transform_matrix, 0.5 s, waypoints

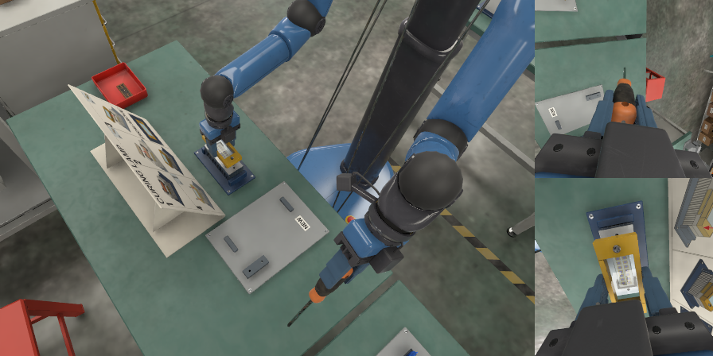R 521 -155 922, 0 -1 -100, 100 -4 0, 50. L 629 320 1209, 50 0 -87, 83 -29 47, 31. Base. Camera 844 347 1824, -35 -34 -88, -76 65 5
right matrix: 0.036 0.999 0.001 0.521 0.999 -0.036 -0.005 -0.155 -0.005 0.001 -1.000 0.922; gripper: 0.050
left matrix: 0.252 0.831 0.495 0.629 0.956 -0.292 0.003 0.320 0.147 0.473 -0.869 1.209; gripper: 0.031
base: 0.000 0.000 0.000

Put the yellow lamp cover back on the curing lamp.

right matrix: 0.030 1.000 0.001 0.521 1.000 -0.030 -0.007 -0.153 -0.007 0.002 -1.000 0.910; gripper: 0.046
left matrix: 0.254 0.833 0.492 0.629 0.957 -0.292 0.000 0.319 0.144 0.471 -0.870 1.210; gripper: 0.000
base: 0.000 -0.001 -0.001
